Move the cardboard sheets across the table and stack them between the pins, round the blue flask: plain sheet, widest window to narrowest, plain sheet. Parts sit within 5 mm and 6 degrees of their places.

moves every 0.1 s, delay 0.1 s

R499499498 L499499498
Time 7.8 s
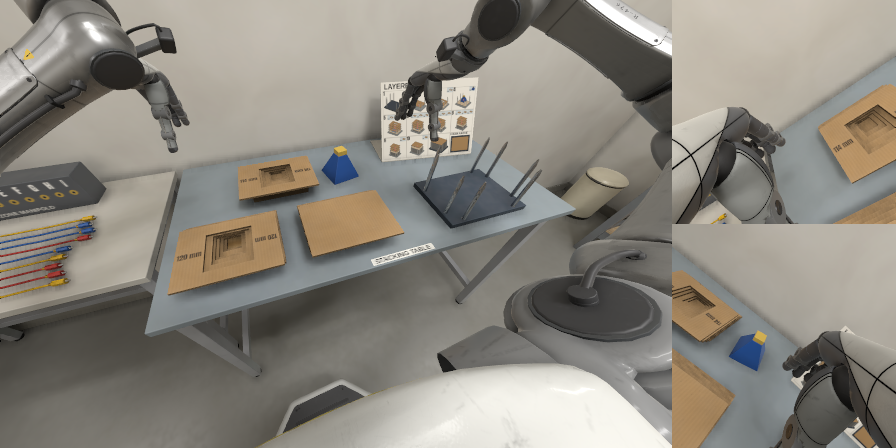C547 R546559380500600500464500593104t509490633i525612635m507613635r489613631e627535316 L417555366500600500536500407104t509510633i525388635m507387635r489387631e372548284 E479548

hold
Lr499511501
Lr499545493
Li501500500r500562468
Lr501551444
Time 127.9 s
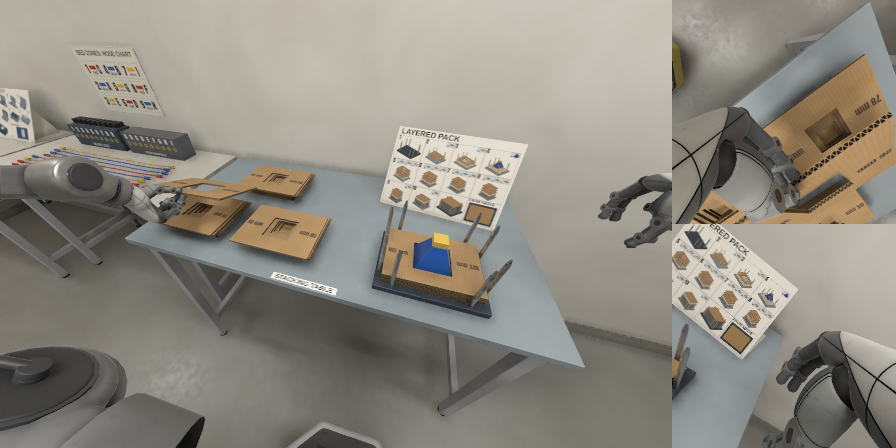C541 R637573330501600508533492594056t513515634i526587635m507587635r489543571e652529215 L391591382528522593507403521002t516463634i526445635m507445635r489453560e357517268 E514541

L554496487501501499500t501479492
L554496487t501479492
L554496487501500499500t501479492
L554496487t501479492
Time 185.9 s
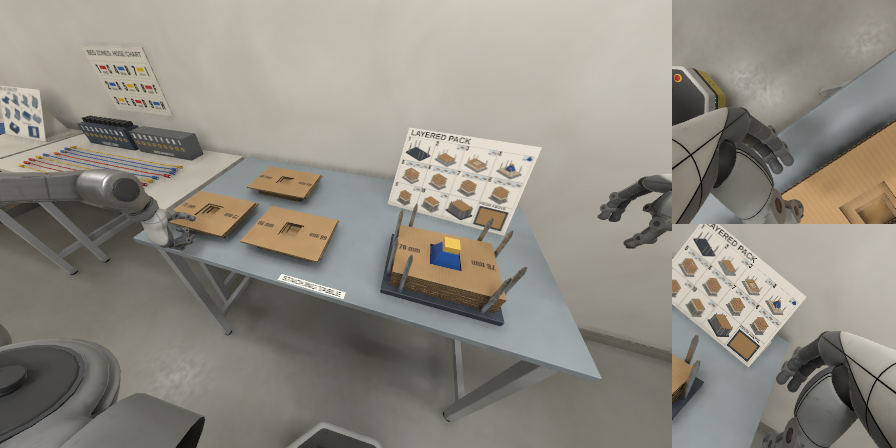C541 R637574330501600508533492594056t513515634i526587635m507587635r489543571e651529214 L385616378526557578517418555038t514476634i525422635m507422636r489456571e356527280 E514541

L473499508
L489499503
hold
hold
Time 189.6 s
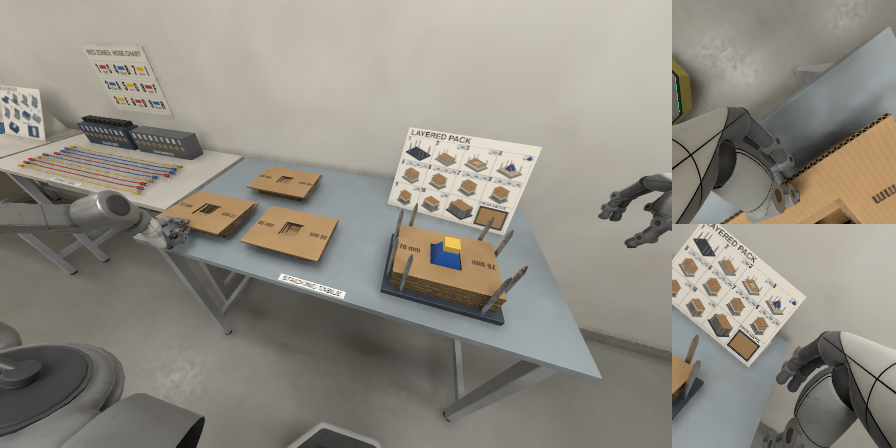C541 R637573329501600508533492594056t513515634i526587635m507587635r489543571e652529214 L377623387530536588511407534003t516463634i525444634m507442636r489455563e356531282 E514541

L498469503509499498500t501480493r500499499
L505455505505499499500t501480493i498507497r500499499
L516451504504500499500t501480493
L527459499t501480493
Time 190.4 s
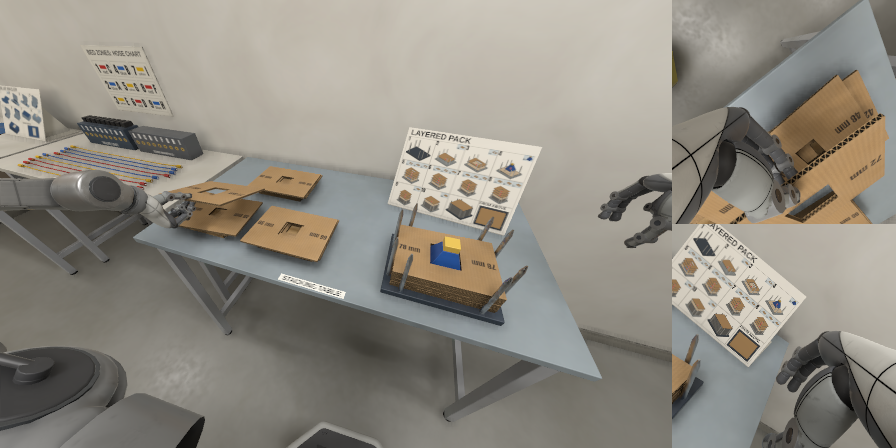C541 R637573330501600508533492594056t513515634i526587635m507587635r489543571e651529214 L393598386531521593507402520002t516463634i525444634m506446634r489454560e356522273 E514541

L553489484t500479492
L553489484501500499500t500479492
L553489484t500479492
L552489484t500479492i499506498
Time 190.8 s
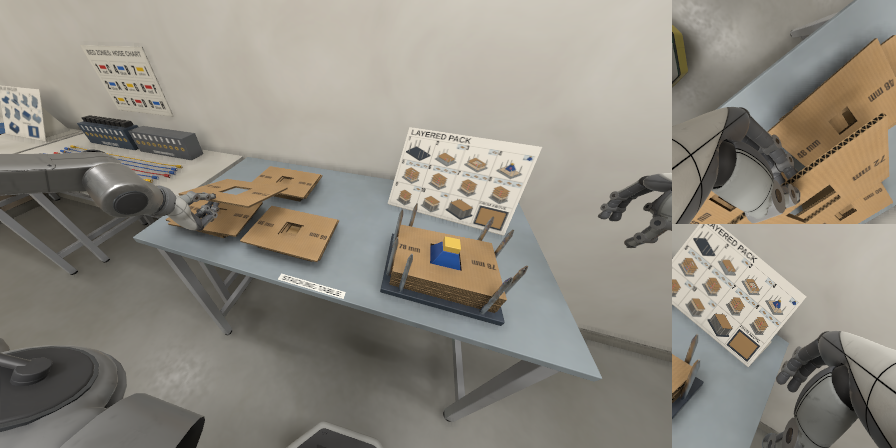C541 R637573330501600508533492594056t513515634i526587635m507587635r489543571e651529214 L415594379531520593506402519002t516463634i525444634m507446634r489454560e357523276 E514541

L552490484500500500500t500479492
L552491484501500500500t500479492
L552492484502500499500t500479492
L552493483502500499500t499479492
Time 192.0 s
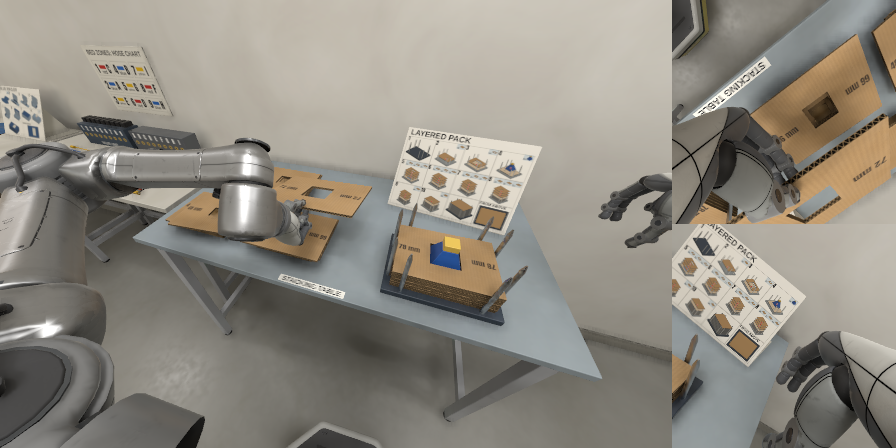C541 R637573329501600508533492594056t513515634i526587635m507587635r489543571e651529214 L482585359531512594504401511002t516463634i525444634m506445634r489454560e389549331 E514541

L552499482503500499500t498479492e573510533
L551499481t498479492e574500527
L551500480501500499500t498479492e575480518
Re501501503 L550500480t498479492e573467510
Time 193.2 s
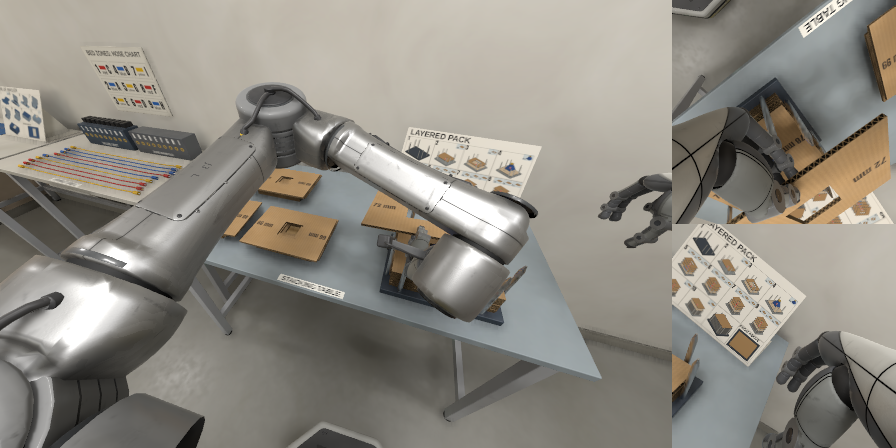C541 R637574329501600508533492594056t513515634i526587635m507587635r489543571e650529214 L547586335530507595502400507002t516463634i525444634m506445634r489454560e478530340 E514541

L542501483t497479492e537507482
L531501487t497479492
L515500493t496479492
L503498497t496479492
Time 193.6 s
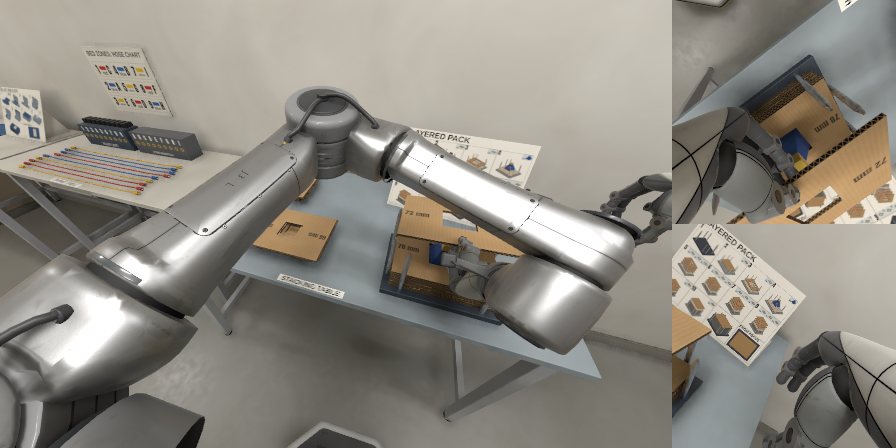C541 R637574329501600508533492594056t513515634i526587635m507587635r489543571e650529214 L565587328529507595502400506002t516463634i525444634m506445634r489454560e495531333 E514541

Lt496479492
Lt496479492
L499499500501501500500t496479492
Lt496479492
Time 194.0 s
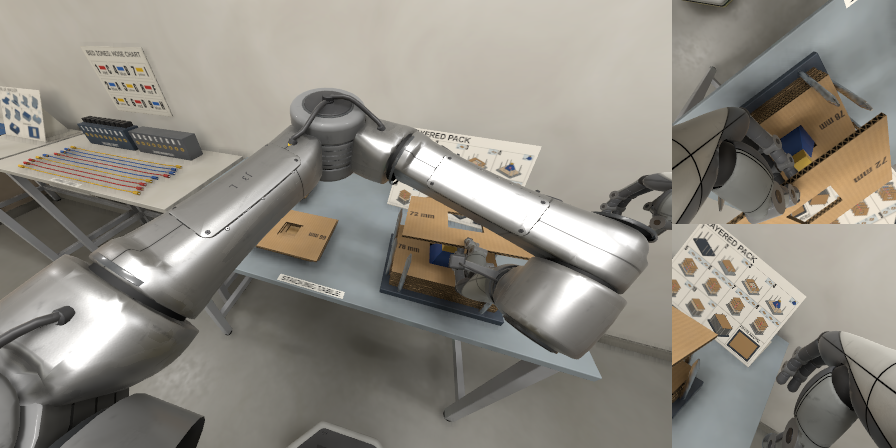C541 R637573329501600508533492594056t513515634i526587635m507587635r489543571e650529214 L567587328530507595502400507002t516463634i525444634m506445634r489454560e496531332 E514541

L499503499501499502500t496479492
L499507499503496505500t495479492e514500491
L499514499503496506500t495479492e518496487
L499520499502498504500t495479492e514500490
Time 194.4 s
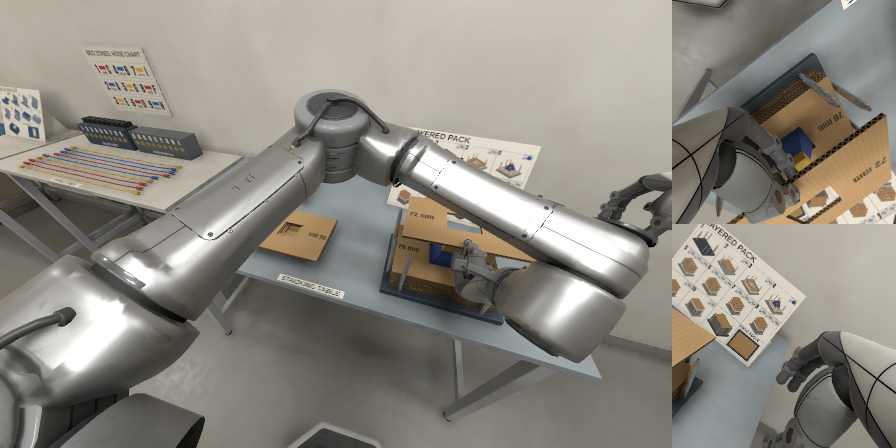C541 R637574329501600508533492594056t513515634i526587635m507587635r489543571e650529214 L567589328528506596505400504002t516463634i525444634m506445634r489454560e498531330 E514541

L498524499t495479492e508509496
L498525500t495479492
L498527500497500501500t495479492
L499529500494500502500t495479491m500507496
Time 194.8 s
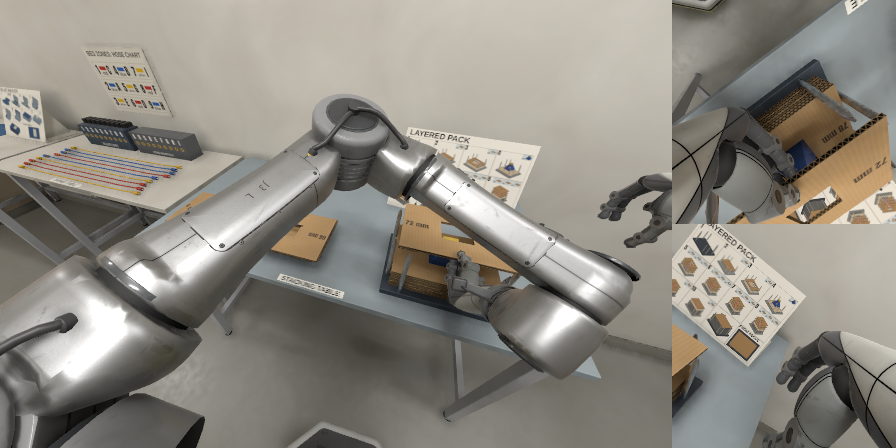C541 R637574329501600508533492594056t513515634i526587635m507587635r489543571e650529215 L566598328526505596509400503002t516463634i525444634m506445634r489454560e502533328 E514541

L499526500495500502500t494479491
L499521499t494479491
L498513498499500500500t494479492
Lt494479492
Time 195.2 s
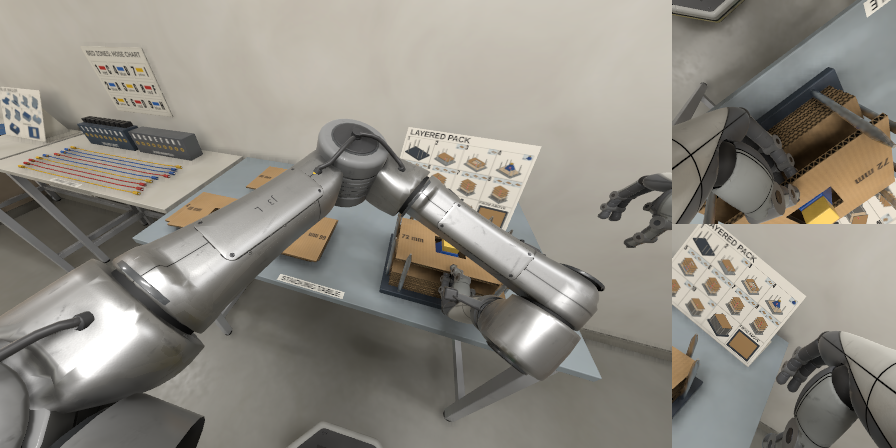C541 R637574329501600508533492594056t513515634i526587635m507587635r489543571e650529214 L567610328526511596511401508002t517462633i525444634m507445634r489454560e503541329 E514541

Lt494479492
Lt494479492
L499499500t494479492
Lt494479492
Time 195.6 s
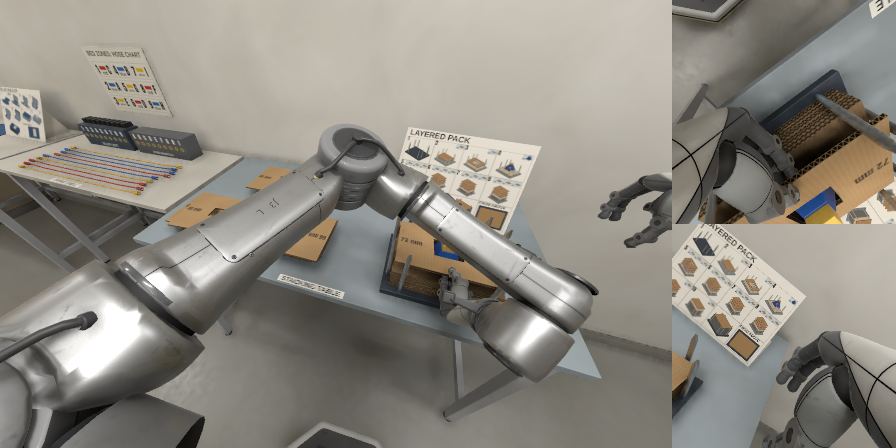C541 R637574329501600508533492594056t513515634i526587635m507587635r489543571e650529214 L566611328526512596511401509002t516463633i525444634m507445634r489454560e503542329 E514541

Lt494479492
L498499500t493479492m499507497
Lt493479492
L498499500t493479492
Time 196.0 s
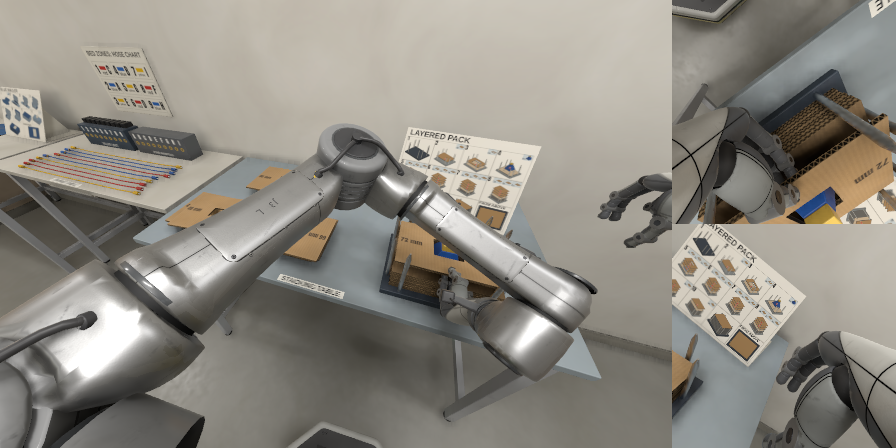C541 R637574329501600508533492594056t513515634i526587635m507587635r489543571e650529214 L566611328526512596511401509002t516463633i525444634m506445634r489454560e503542329 E514541

Lt493479492m500508496
Lt493479492
L499499499498500500500t495486495i499503499m500505498
L499498500492500501500t499497499i500501500m499501500
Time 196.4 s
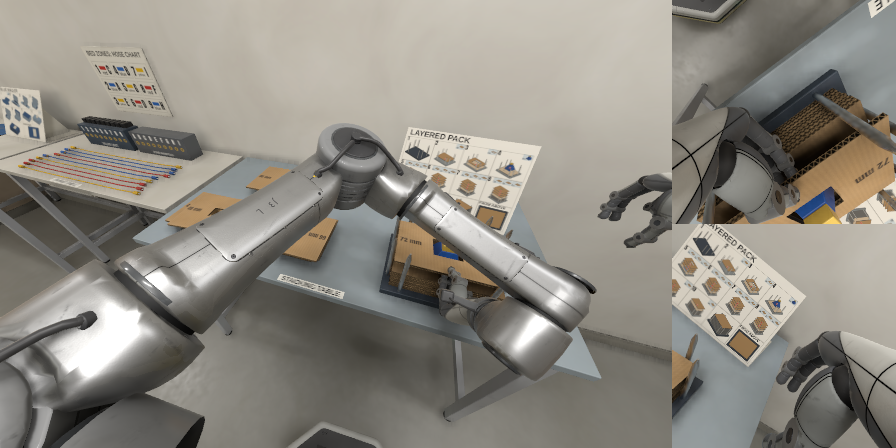C541 R637574329501600508533492594056t513515634i526587635m507587635r489543571e650529214 L566611328526512596511401509002t516463633i525444634m507445634r489454560e502542329 E514541

L498497500486501501500t500501500i500499500m499500500
L498497500484501502500m499499500
L498497499484501502500i500499500
L499498499484501502500t500500499i500499500m500499500
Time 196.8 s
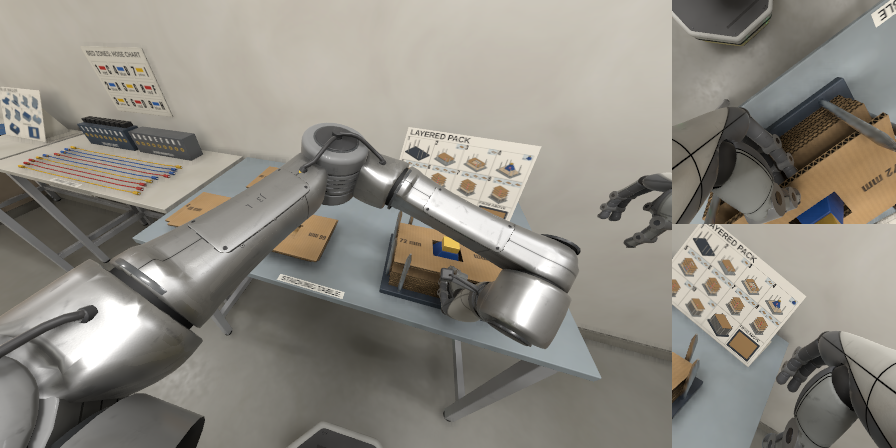C541 R637574329501600508533492594056t513515634i526587635m507587635r489543571e650529214 L566612328526531591514405529006t516465634i525442635m506444635r489454560e497543333 E514541

L499499499484501502500t500503500i500496500m500496500
L498501499483501502500t499508500i500490500m500488499r500502504
L497501498485501502500t498510501i500487501m501484500r500501506
L496500493492501501500t498510501i500486501m501485501r500501507
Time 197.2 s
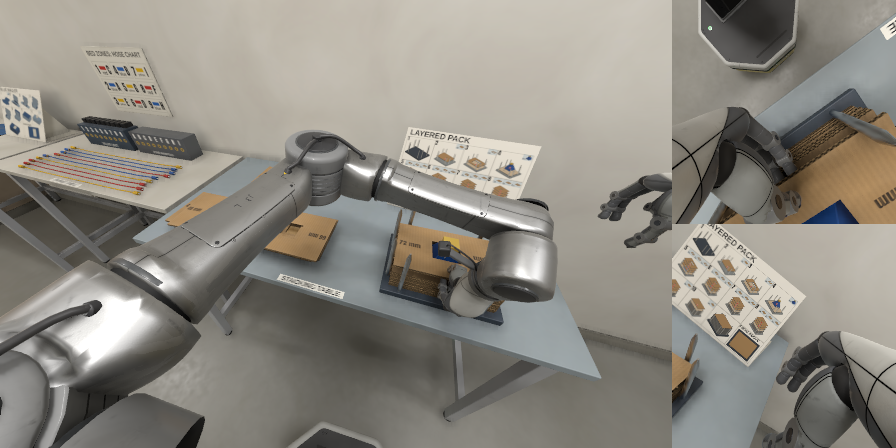C541 R637574329501600508533492594056t513515634i526587635m507587635r489543571e650529214 L566613327526553581517416551019t515470633i525435635m506435634r489455562e490546337 E514541

L494498487i500489500r500501506
L492497479r500501505
L485496477t500499500i500498500r500501503
L470494485m500499500
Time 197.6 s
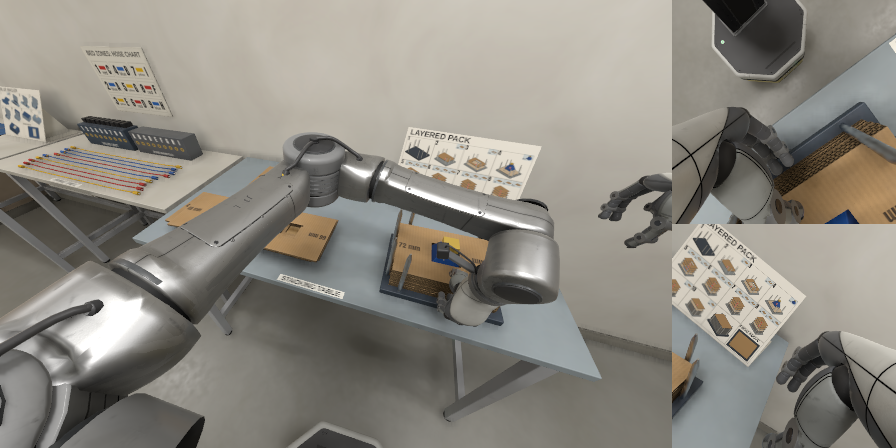C541 R637574329501600508533492594056t513515634i526587635m507587635r489543571e650529214 L563612321526557578518418554039t514478634i525422635m507423635r489456570e489548338 E514541

L456494496
L449498507
L448501514
L449503518
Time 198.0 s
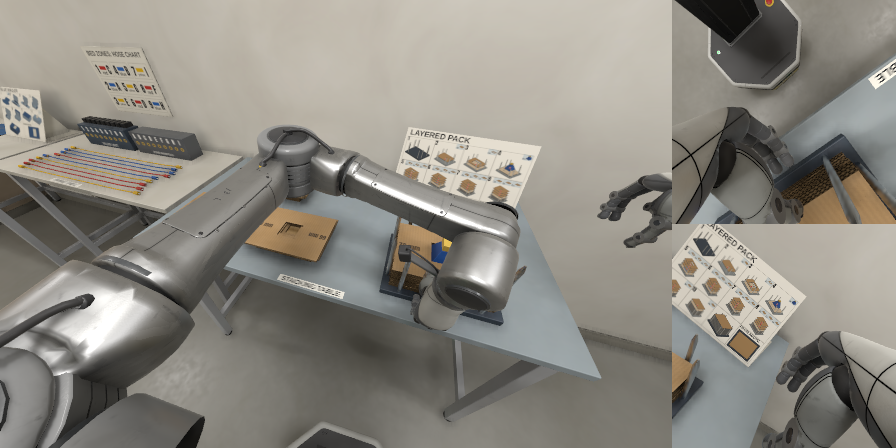C541 R637574329501600508533492594056t513515634i526587635m507587635r489543571e650529214 L546611320527557578518418554038t514476634i525422635m507422635r489457571e478546343 E514541

L450504519e449498512
L450504518e447498509
L449504518e444497506
L449504519
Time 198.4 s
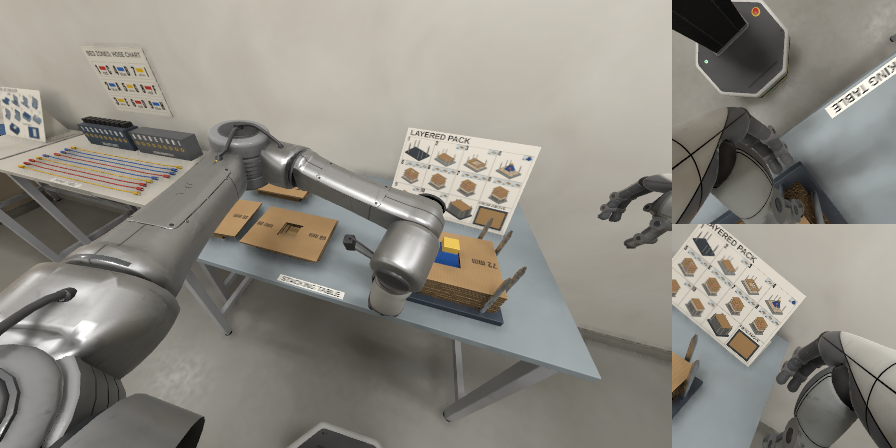C541 R637574329501600508533492594056t513515634i526587635m507587635r489543571e650528214 L525613328527557578518418554037t514476634i525423635m507422635r489457571e456545348 E514541

L450502519
L450502518
L450502518
L450502518e440494485
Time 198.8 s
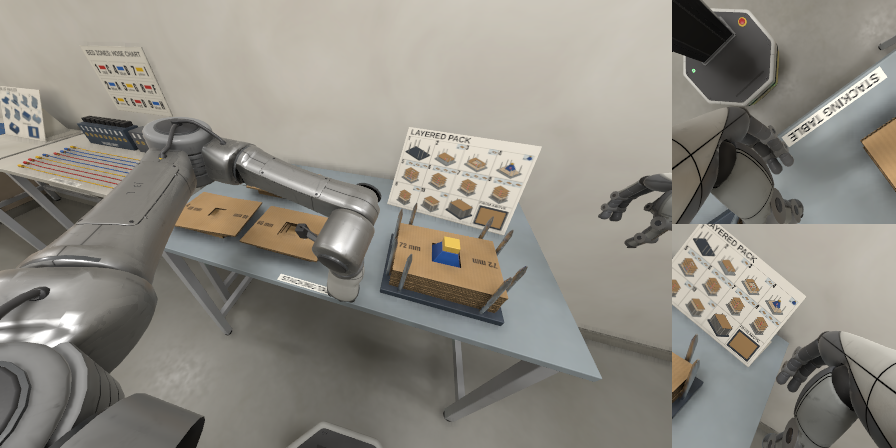C541 R637574329501600508533492594056t513515634i526587635m507587635r489543571e651529214 L504614336526557578518418554037t514476634i525423635m507422635r489457571e431544347 E514541

L450501518e440491480
L450500518e439491475
L450500518e441490471
L450500518
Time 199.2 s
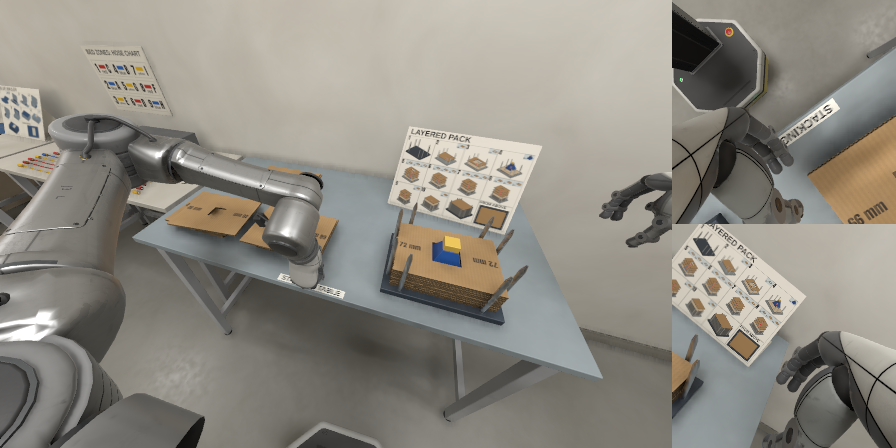C541 R637573329501600508533492594056t513515634i526587635m507587635r489543571e651528214 L483614345526557578518418554037t514476634i525423635m507422635r489457571e404540339 E514541

L450500517
L449500517
L451499517
L458500515
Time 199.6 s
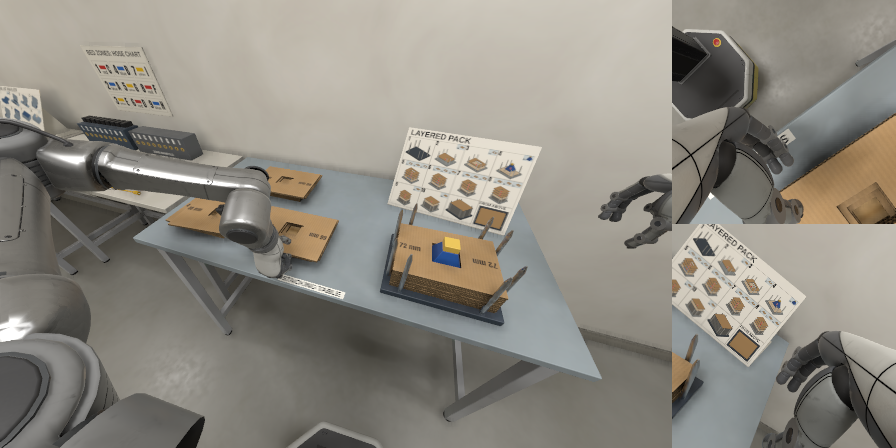C541 R637574329501600508533492594056t513515634i526587635m507587635r489543571e651529214 L462615352526557578518418554037t514476634i525423635m507422635r489457571e382537323 E514541

L468500511
L483499506500500500500
hold
hold
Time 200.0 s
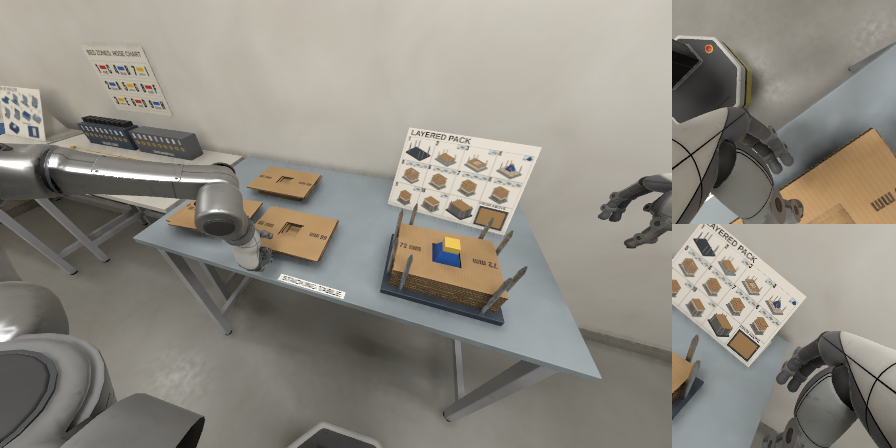C541 R637574329501600508533492594056t513515634i526587635m507587635r489543571e651529214 L452615357526557578518418554037t514476634i525423635m507422635r489457571e371535312 E514541

hold
hold
hold
L500500498
hold
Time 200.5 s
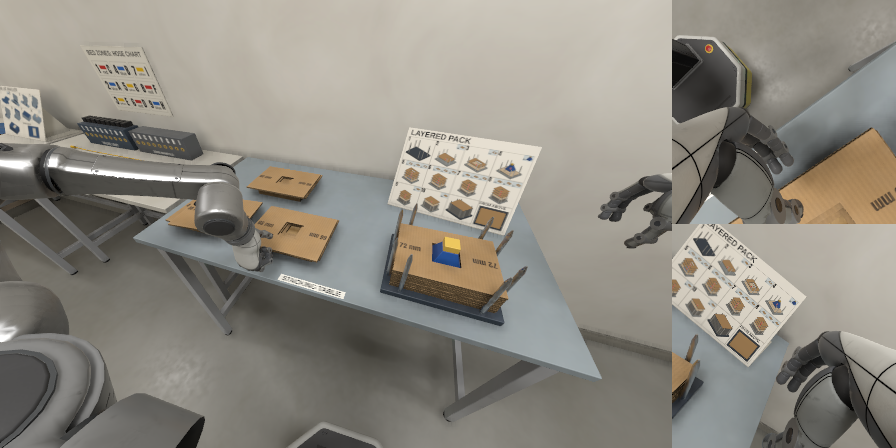C541 R637574329501600508533492594056t513515634i526587635m507587635r489543571e651529214 L452615357526557578518418554037t514476634i525423635m507422635r489457571e371535312 E514541

hold
L503511504t500499500m500501500e506503509
L506522508t501495500i500504500m500504500
L507525510499500500500t501495500m500505500
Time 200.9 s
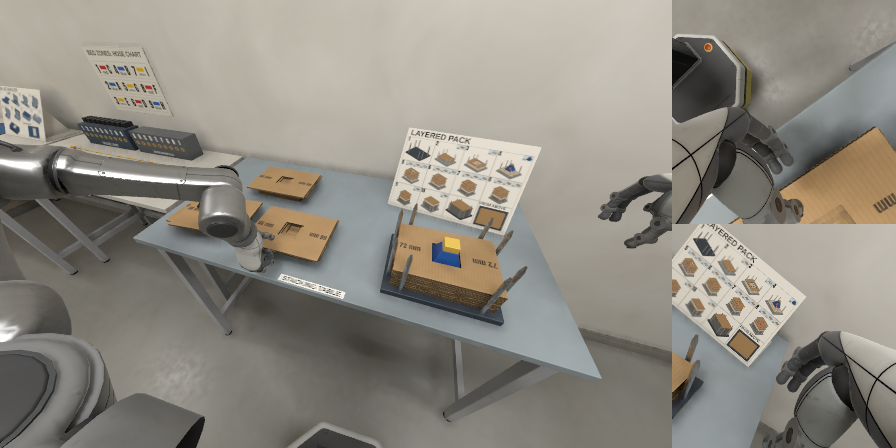C541 R637574329501600508533492594056t513515634i526587635m507587635r489543571e651529214 L453619358526557578518418554036t514475634i525423635m507423635r489457571e372535314 E514541

L505521509499499500500t501495500i500505500m500505500
L503514508t501496500i500505500m500505500
L502508505t501496500i500505500m500505500
L501503503t501496500i500505500m500505500
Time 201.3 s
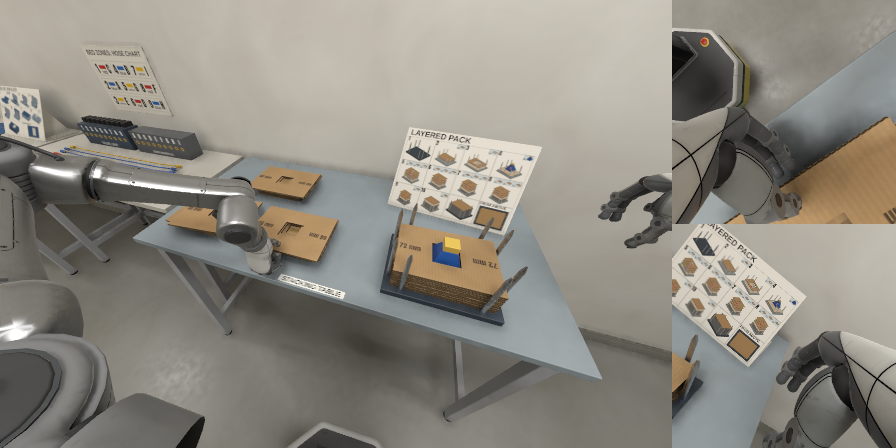C541 R637574329501600508533492594056t513515634i526587635m507587635r489543571e651529214 L455627362525558578518418555023t515469634i525429635m507430635r489457571e376540319 E514541

Lt501496500i500505500m500505500
Lt501496500i500505500m500505500
Lt500501500i500505500m500505500
Lt500501500i500505500m500505500
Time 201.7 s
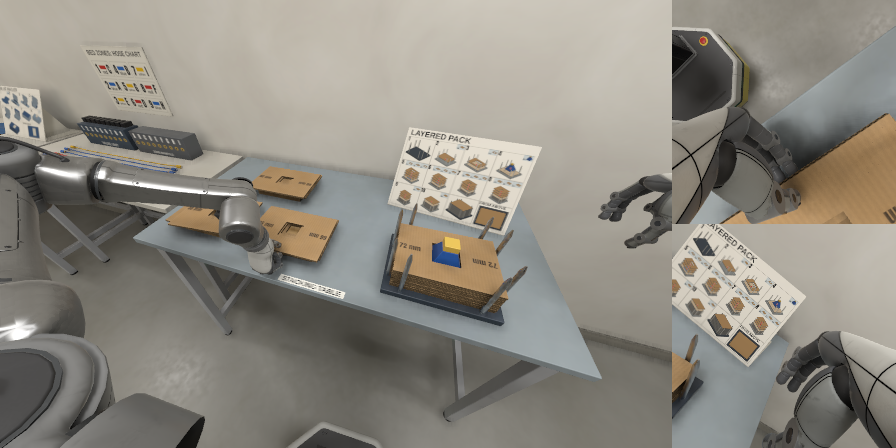C541 R637574329501600508533492594056t513515634i526587635m507587635r489543571e651529214 L455627363525558578518418555013t516465635i525436635m507436635r489457571e377541320 E514541

Li500505500m500505500
Li500505500m500505500
Li500506500m500505500
Lt501493499i500502499m500502499
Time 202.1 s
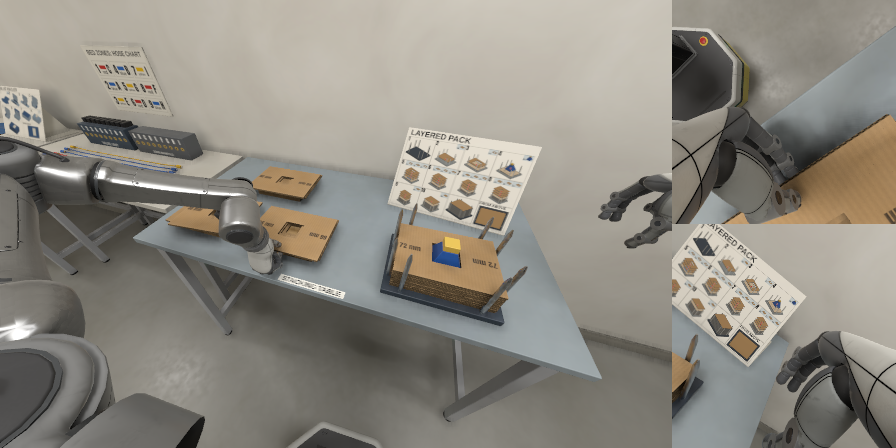C541 R637574329501600508533492594056t513515634i526587635m507587635r489543571e651529214 L455627363525558578518418555009t516467635i526442636m507442636r489457571e377541320 E514541

Lt502483495i499504497m500505496r500500498
Lt503475491i498507495m499508494r500500497
Lt502477491i497510495m499510494r500500497
L499499498501500500500t502479493i497512496m499512494r500500497
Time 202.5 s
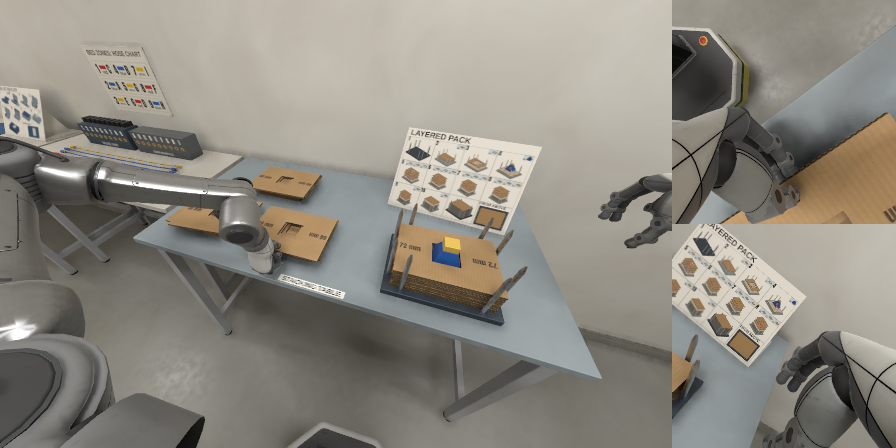C541 R637574329501600508533492594056t513515634i526587635m507587635r489543571e651529214 L455627363525557578518418555005t516462633i526441635m507441635r489457568e377541320 E514541

L498499494504500499500t501480493r500500497
L497497490509500497500t501480493r500500497
L497494491513500495500t502479492r500499497
L498491495516500494500t502479492i498510496m498510495r500499497
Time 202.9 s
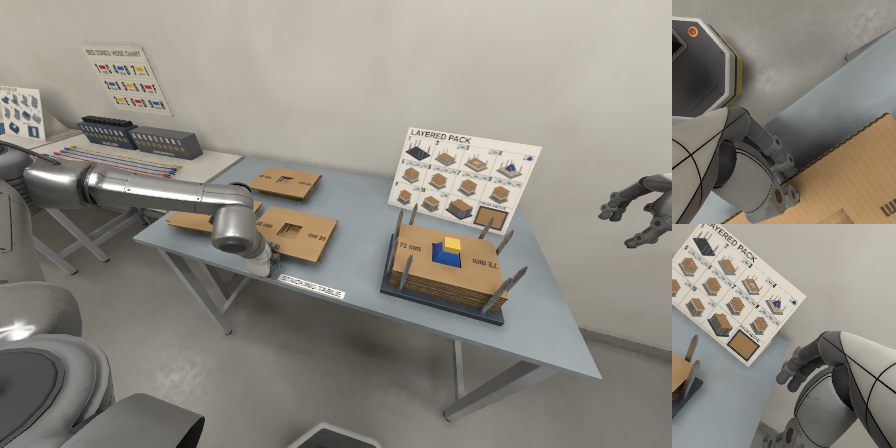C541 R637574329501600508533492594056t513515634i526587635m507587635r489543571e651529214 L455626360527549583515413547004t516463634i525443635m508443635r489456565e375541318 E514541

L499488497518500494500t502479492i498509496r500499497
L499483499517500495500t502478492i498508496r500499498
L501468503512500496500t502478492m499508496e496487492
L504454507506500498500t502478492m499506497r500498499
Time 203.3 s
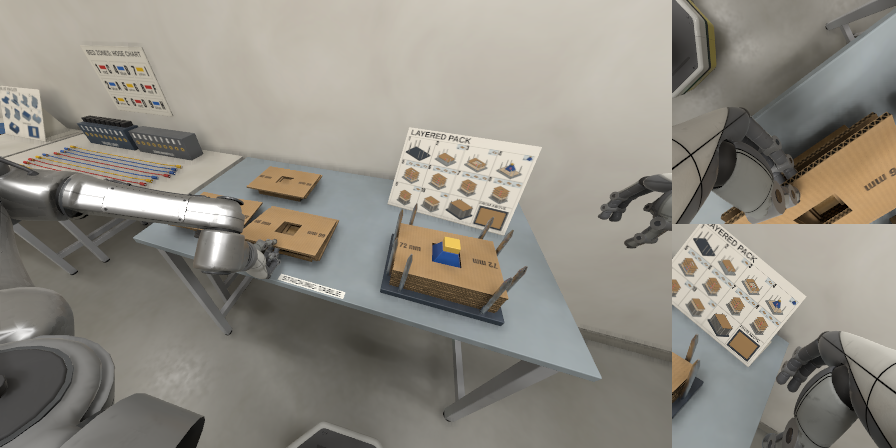C541 R637574329501600508533492594056t513515634i526587635m507587635r489543571e651529214 L455619361530526592508403525002t516463634i524445634m507445633r489455561e371542313 E514541

L513450505504500499500t501478492
L523455501504500499500t501478492i499506498
L536465496505500499500t501478492m500505498
L545475491505499498500t501478491i499507497e540502542
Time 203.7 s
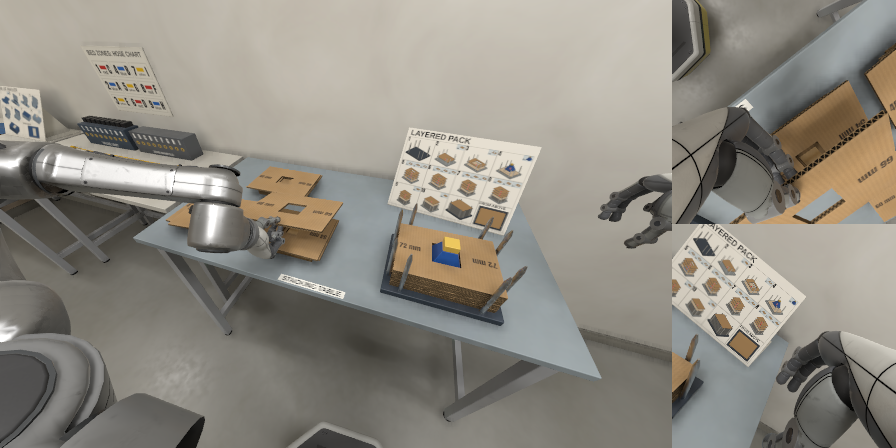C541 R637574329501600508533492594056t513515634i526587635m507587635r489543571e651529214 L462599362531520593506402519002t516463634i525445634m506446633r489453560e372534313 E514541

L550479488506499498500t501478492e549504547
L551479487506500499500t501478492e556504546
L550481486505500499500t501478492e562503541
L550483485505499498500t500478492e565502538
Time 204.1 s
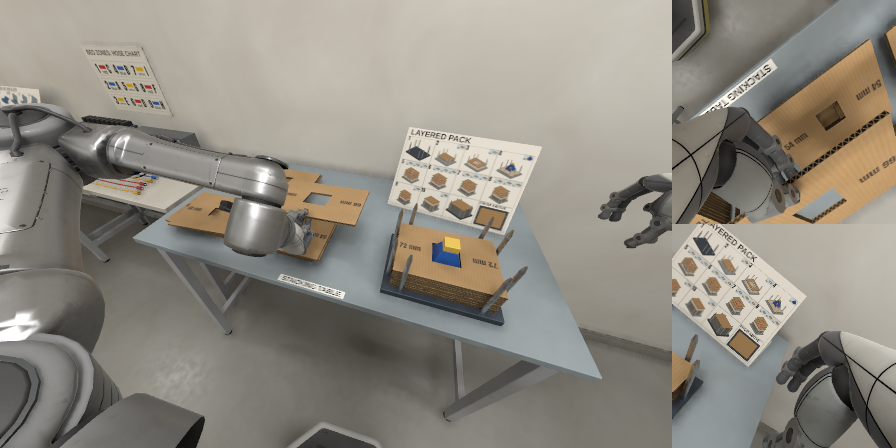C541 R637574329501600508533492594056t513515634i526587635m507587635r489543571e651529214 L483590357531512594504401511002t516463634i525445634m507445634r489453560e391535331 E514541

L551487484t500478492e570504532
L552490483503500499500t500478492e573504526
L551495482t500478492e572507519
L551497481502500499500t500478492e571506513
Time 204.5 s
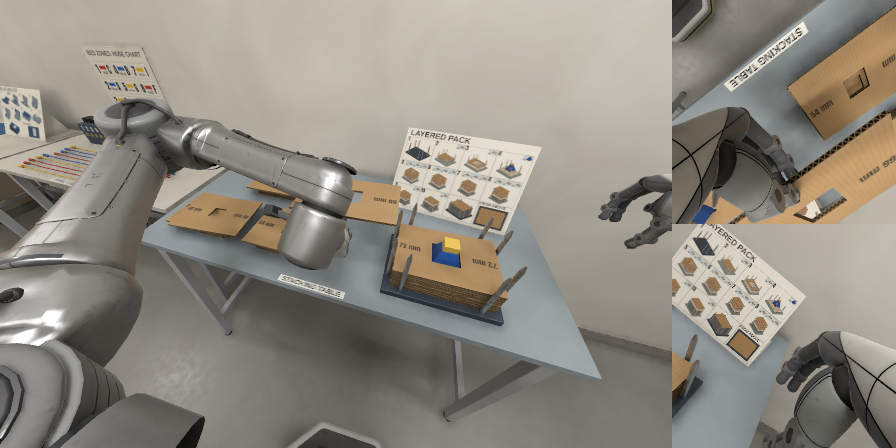C541 R637574329501600508533492594056t513515634i526587635m507587635r489543571e651529214 L505585351530508595503400507002t516463634i525445634m507445634r489453560e421536344 E514541

L551499480t500478492e571498506
L550501479t500478491e570487498
L550501479t500478491e568479491
L550501479t500478491e564486487
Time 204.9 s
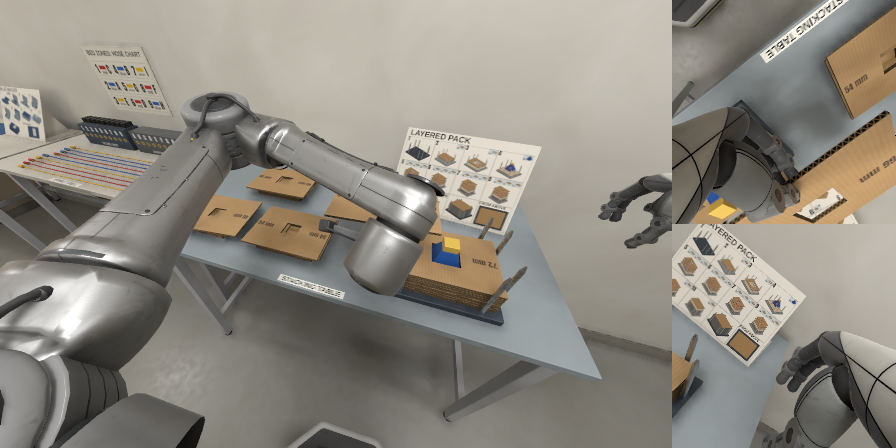C541 R637574329501600508533492594056t513515634i526587635m507587635r489543571e651529214 L527585343529506595502400506002t516463634i525445634m507445634r489453560e451534347 E514541

L550501480t500478491e559488484
L549501480500501500500t499478491e555489481
L550500480501501500500t499478491m500505498e552495479
L549501480t499478491e547505480
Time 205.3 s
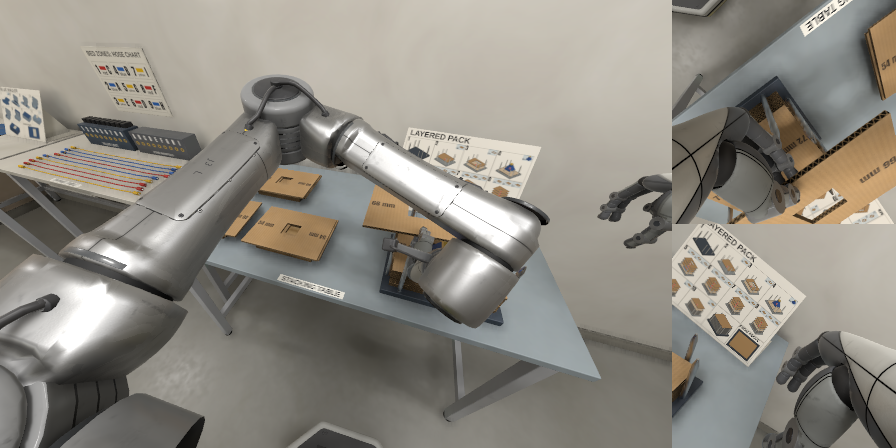C541 R637574329501600508533492594056t513515634i526587635m507587635r489543571e650529214 L548586334529506595503400505002t516463634i525445634m507445634r489453560e478528340 E514541

L543501482t499478491e540508481
L534500486t499478492i498506498e530506484
L519500492500501499500t499478492
L505499497t499478491
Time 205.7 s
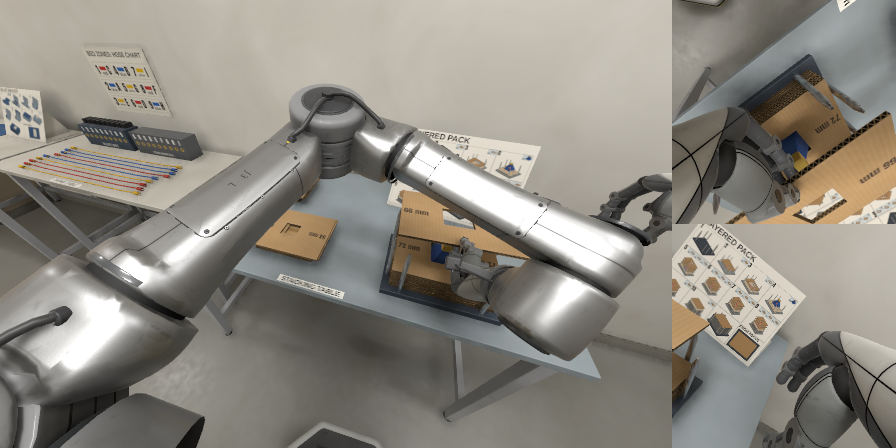C541 R637574329501600508533492594056t513515634i526587635m507587635r489543571e650529214 L566587328529505596503400505002t516462634i525444634m507445634r489453560e495530332 E514541

Lt499478492i499508497
Lt499479492
Lt499479492
Lt499478491i498507497
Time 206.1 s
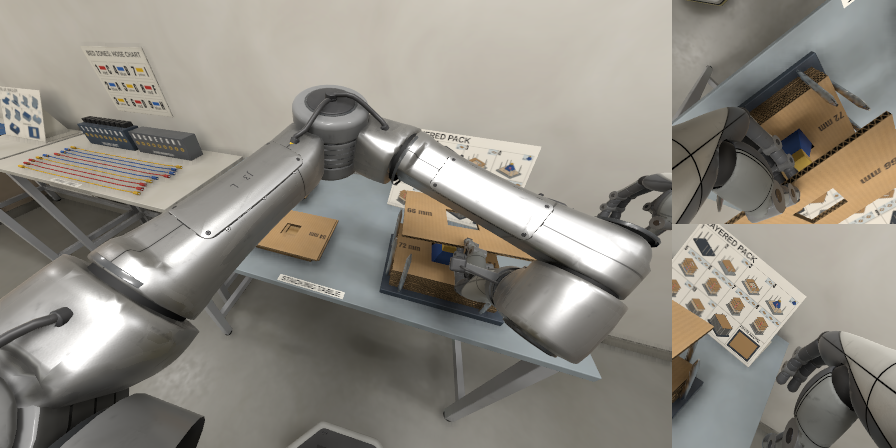C541 R637574329501600508533492594056t513515634i526587635m507587635r489543571e650529214 L566587327530505595502400505002t516462634i525444635m507444634r489453560e497530331 E514541

L499504499499501500500t498478491
L499513499497502501500t498478491
L498521500496503502500t498478491
L498526500t498478491
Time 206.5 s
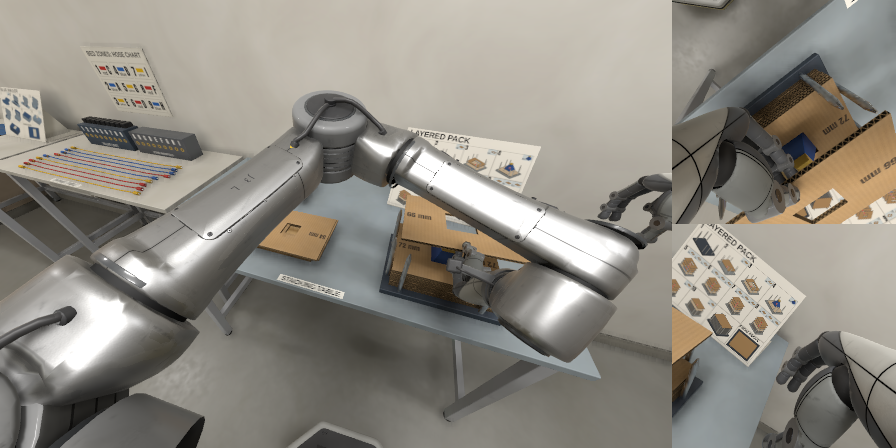C541 R637574329501600508533492594056t513515634i526587635m507587635r489543571e650529214 L567591328531508595503400508002t516462634i525444635m507444634r489453560e496532332 E514541

L499529499498500501500t498478491
L499531499497500501500t498478491
L499529499496500501500t498478491
L498525500t498478491m499505498
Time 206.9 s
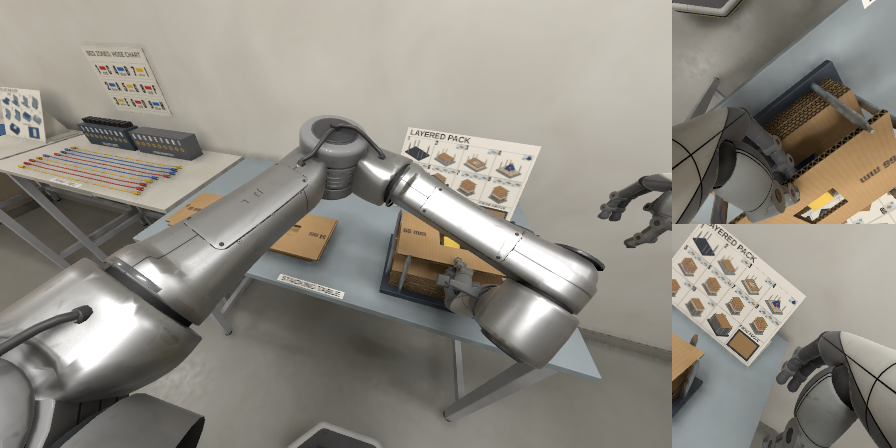C541 R637574329501600508533492594056t513515634i526587635m507587635r489543571e650529214 L567604328532513594506401512002t517462634i525444635m507444634r489453560e497540333 E514541

L498518499498500500500t498479491
Lt498479491
Lt498479492
Lt498478491
